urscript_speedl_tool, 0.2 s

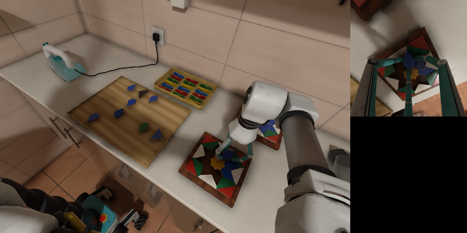R 225 558 289, 0 100 0, -10 0 -99, 36, tips 0 -24 199, 22 13 200, -21 12 200. Base. Camera 598, 4 76 64, 100 -5 0

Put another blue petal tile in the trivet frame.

speedl(in_tool([0.000, 0.003, -0.011, 0.00, 0.00, 0.00]), a=5)
rq_move(198)
set_thumb([0.000, -0.015, 0.000])
set_index([0.009, 0.008, -0.002])
set_middle([-0.009, 0.007, -0.003])
set_base([0.000, 0.000, 0.00])
